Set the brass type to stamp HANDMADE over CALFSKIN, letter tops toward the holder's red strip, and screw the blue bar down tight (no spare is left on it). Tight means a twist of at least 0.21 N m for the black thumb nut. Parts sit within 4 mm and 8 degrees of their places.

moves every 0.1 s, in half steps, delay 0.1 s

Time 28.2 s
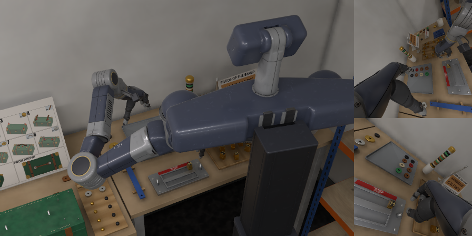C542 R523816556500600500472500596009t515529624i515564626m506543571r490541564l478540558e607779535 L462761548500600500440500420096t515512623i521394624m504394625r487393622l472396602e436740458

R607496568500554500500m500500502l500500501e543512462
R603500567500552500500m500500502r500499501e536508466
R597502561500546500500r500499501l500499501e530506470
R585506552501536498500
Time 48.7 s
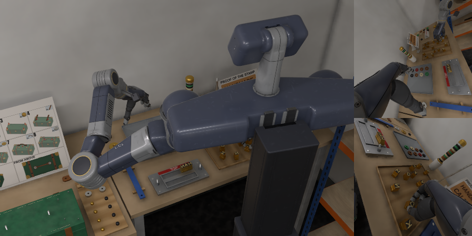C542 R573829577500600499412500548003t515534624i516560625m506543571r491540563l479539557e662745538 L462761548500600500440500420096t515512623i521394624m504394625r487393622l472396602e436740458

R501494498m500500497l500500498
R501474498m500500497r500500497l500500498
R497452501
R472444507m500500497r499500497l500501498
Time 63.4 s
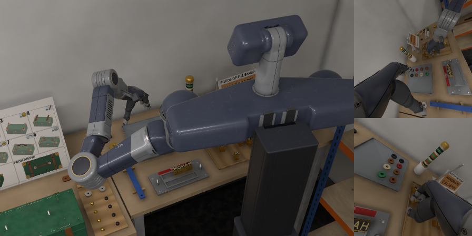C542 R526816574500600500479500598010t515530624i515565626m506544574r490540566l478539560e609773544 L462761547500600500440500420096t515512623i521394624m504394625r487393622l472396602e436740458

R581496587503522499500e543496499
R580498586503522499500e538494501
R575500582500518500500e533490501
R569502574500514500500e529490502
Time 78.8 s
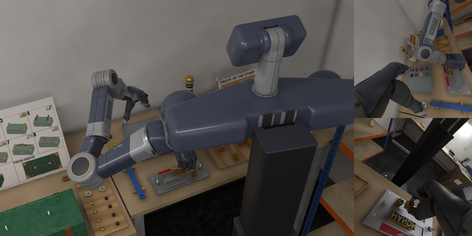C542 R510822536501600500544500410003t515535624i516560625m506545562r490543556l478542551e565744555 L462761547500600500440500420096t515512623i521394624m504394625r487393622l472396602e436740458

hold
R501498498
hold
hold
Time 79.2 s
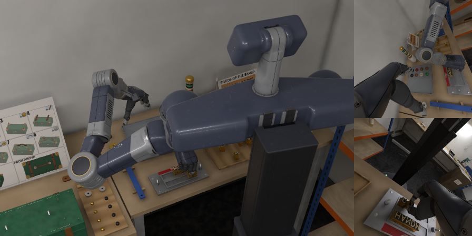C542 R511825537500600499544499410003t515535624i516560625m506545562r490543556l478542551e565745555 L462761547500600500440500420096t515512623i521394624m504394625r487393622l472396602e436740458

hold
R504498499
R508500501499502502500
R512502502497504501500
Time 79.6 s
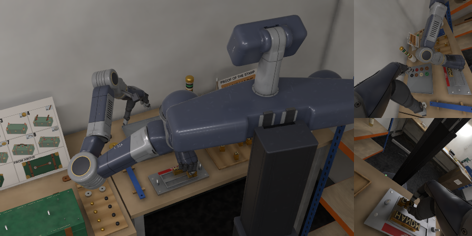C542 R511825537500600499544500410003t515535624i516560625m506545562r490543556l478542551e565745555 L462761548500600500440500420096t515512623i521394624m504394625r487393622l472396602e436740458

R508506501
R504508499
R503508499
R504508499
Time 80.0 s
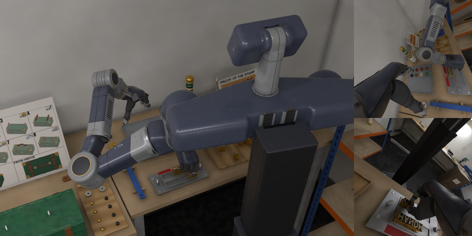C542 R512826537500600498543499410003t515535624i516560625m506545562r490543556l478542551e566746555 L462761548500600500440500420096t515512623i521394624m504394625r487393622l472396602e436740458

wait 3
Rt501509497i501491497
Rt500502499i500498499
Rt500499500i500501500
Rt500498500i500502500
Rt500497500i500503500
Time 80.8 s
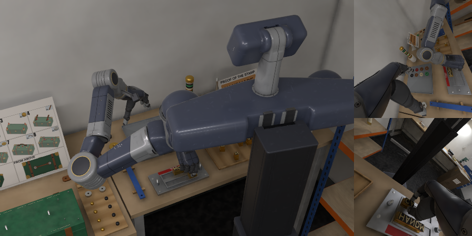C542 R512827537500600498543499410005t515533624i515562625m506545562r490543556l478542551e566746555 L462761547500600500440500420096t515512623i521394624m504394625r487393622l472396602e436740458

hold
hold
Rt501498500m500499505r500500503l501498502
Rm500499504r500499504l500499503
Rt500499500m500499508r500498507l501498506
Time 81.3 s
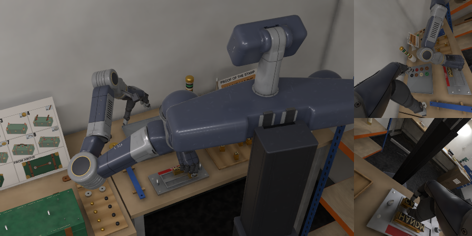C542 R512827537500600498543499410009t515530624i515564625m506544563r490542556l478541552e566746555 L462761547500600500440500420096t515512623i521394624m504394625r487393622l472396602e436740458

R501492498m500500505r500499504
R503470499501500503500r500500504l500500503
R504446501503510503500m500500502r500500502l500500502e525474532
R505426508502536501500m500500502r500500502l500500502e550470545
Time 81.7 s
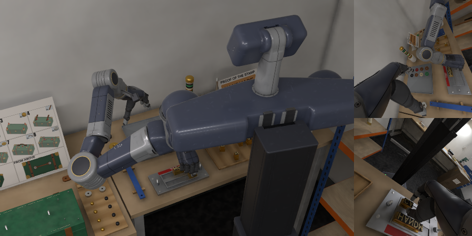C542 R512825537499600499543499410010t515529624i515565625m506543570r490541563l479539557e568746556 L462761547500600500440500420096t515512623i521394624m504394625r487393622l472396602e436740458

R508416518500560500500m500500502r500500502e575476551
R511424534500578500500m500500502r500500502e594486547
R513438545500588500500m500500502r500499501e603492537
R515452554498590499500e601496526
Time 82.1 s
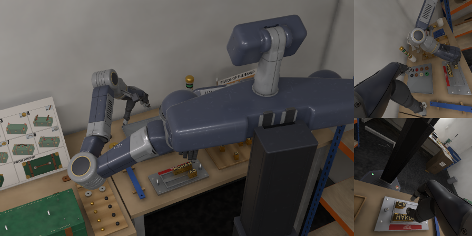C542 R513808542499600501504501400010t515529624i515565625m506543572r490541565l478539559e583740567 L462761548500600500440500420096t515512623i521394624m504394625r487393622l472396602e436740458

R514464556498588499500e596498516
R514474556500588500500e593500506
R515480554500590500500e587498501
R516486555499590502500e579490499
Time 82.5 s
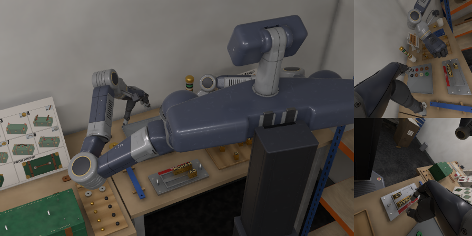C542 R516800554499600501441501420010t515529624i515565625m506543574r490540566l479539559e605739571 L462761548500600500440500420096t515512623i521394624m504394625r487393622l472396602e436740458

R516490557499590502500
R514494556497590501500
R515498554498588499500
R514502556500588500500e530514487
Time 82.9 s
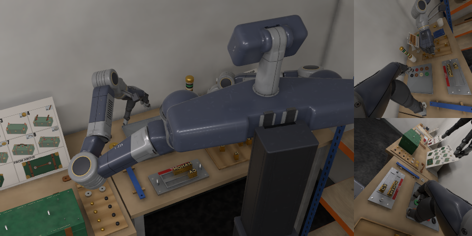C542 R518798567500600501403500475010t515529624i515565625m506543574r490540566l479539559e620737570 L462761547500600500440500420096t515512623i521394624m504394625r487393622l472396602e436740458

R514506556500590500500e518538481
R514512556500592500500e501548479
R515516559500592500500e485548482
R515524559500590500500e471550481
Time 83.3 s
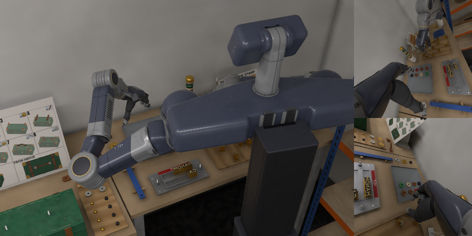C542 R521799580500600500408500540010t515529624i515565625m506543574r490540566l479539559e624742567 L462761547500600500440500420096t515512623i521394624m504394625r487393622l472396602e436740458

R513536558500590500500e456550482
R513552553501590498500e443548482
R512562543501584498500e435544481
R509564527501570498500e439536480
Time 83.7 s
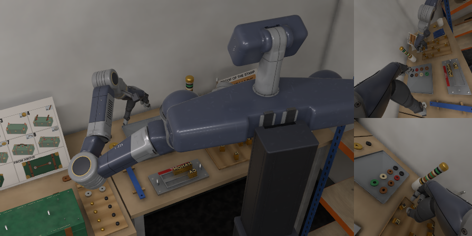C542 R523807592499600500453500588010t515529624i515565625m506543574r490540566l479539559e616753563 L462761548500600500440500420096t515512623i521394624m504394625r487393622l472396602e436740458

R508562513501552498500e449528484
R506550502501530498500e466518488
R505534498
R504516499
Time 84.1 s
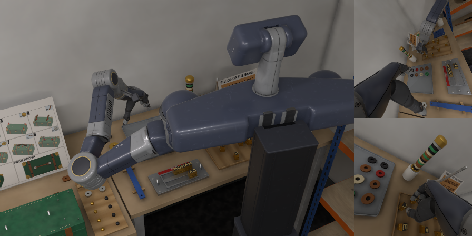C542 R524819597499600500491500600010t515529624i515565625m506543574r490540566l479539559e606759559 L462761547500600500440500420096t515512623i521394624m504394625r487393622l472396602e436740458

R503506497500500500500
hold
hold
R497508501
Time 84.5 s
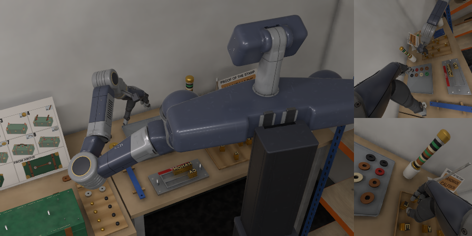C542 R525822597500600500491500600010t515529624i515565625m506543574r490540566l479539559e605760559 L462761547500600500440500420096t515512623i521394624m504394625r487393622l472396602e436740458

R493516502500502500500
R496522501
R500526500
R503522499
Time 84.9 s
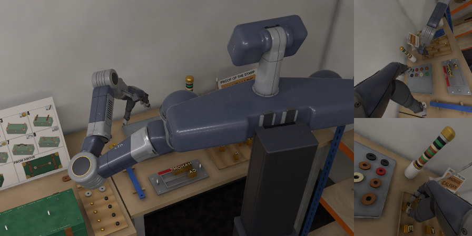C542 R523825597500600500492500600010t515529624i515565625m506543574r490540566l479539559e603760558 L462761547500600500440500420096t515512623i521394624m504394625r487393622l472396602e436740458

R503514499
R503506499
hold
hold
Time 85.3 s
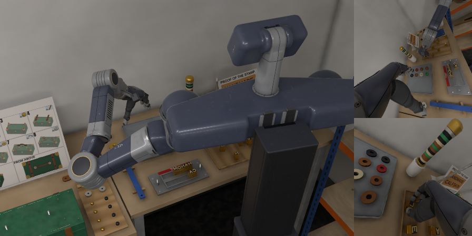C542 R523829597500600500492500600010t515529624i515565625m506543574r490540566l479539559e602762557 L462761547500600500440500420096t515512623i521394624m504394625r487393622l472396602e436740458

Rt500505500i500496500
hold
Rt500505500i500496500
Rt500505500i500495500
Rt500503499i500496499
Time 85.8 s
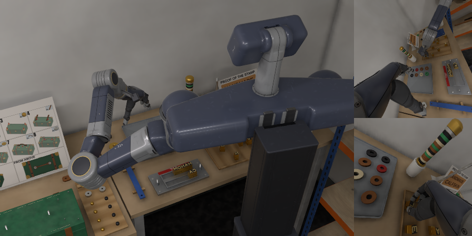C542 R523829597500600500492500600005t515533625i515562625m506543574r490540566l479539559e602762557 L462761547500600500440500420096t515512623i521394624m504394625r487393622l472396602e436740458

Rt501508497i501491497m500500498r500500498l500500498
R503486499t501514495i502487495m500500497r500500497
R503460499l501500497
R498440482500498500500t501515495i502487495m500500497r500500497e505482515
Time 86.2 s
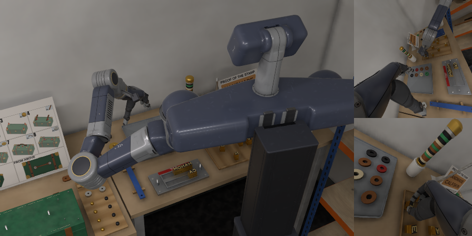C542 R523828597500600500492500600003t515534624i516560625m506543572r490540564l478539558e603761557 L462761548500600500440500420096t515512623i521394624m504394625r487393622l472396602e436740458

R489438454500494500500i502487496m500500497r500500497l501501498e502484513
R480450420500488500500m500500497l501501498e497496503
R473470392500482500500t502514496m500500497r500500497l500500498e488508493
R469486378500478500500m500500497l500500498e479512488
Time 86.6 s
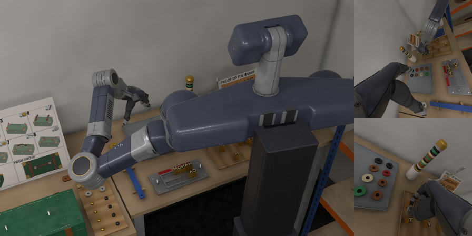C542 R521816588499600500488500599002t514535624i516560625m507543569r490540561l479540555e604759559 L462761548500600500440500420096t515512623i521394624m504394625r487393622l472396602e436740458

R469492374499476497500e471514485
R467494373499474497500m500500497r500501498l500501498e465512485
R467496373500474500500e459512485
R469498378500476500500e454510481
